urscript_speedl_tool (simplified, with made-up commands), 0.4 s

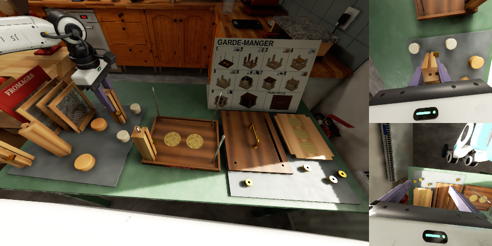R 421 203 74, 0 100 0, -99 0 10, 128. L -284 385 387, 1 100 0, -7 0 -100, 36. Base. Head 6 53. Camera 497, 0 80 61, 100 0 0

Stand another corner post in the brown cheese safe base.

right: speedl(in_tool([0.000, 0.000, 0.000, 0.00, 0.00, 0.00]), a=5)
right: rq_move(0)
left: speedl(in_tool([-0.002, 0.000, -0.020, 0.00, 0.00, 0.00]), a=5)
left: rq_move(204)
set_base([0.000, 0.000, 0.000])
set_head([0.00, 0.00])
